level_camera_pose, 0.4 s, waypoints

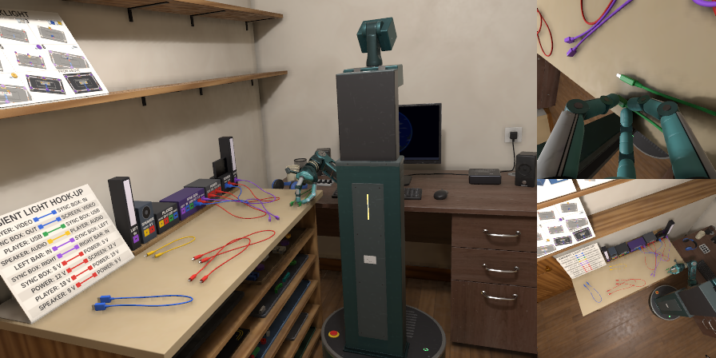R 89 588 1875, -34 80 -50, 45 60 66, 12, tips 0 -21 153, 9 5 149, -9 5 149. Base. Camera 1426, -2 25 97, 100 9 0
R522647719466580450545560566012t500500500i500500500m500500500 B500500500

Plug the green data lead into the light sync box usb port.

R522647719466580450544560566000t500500499i494497497m506497497
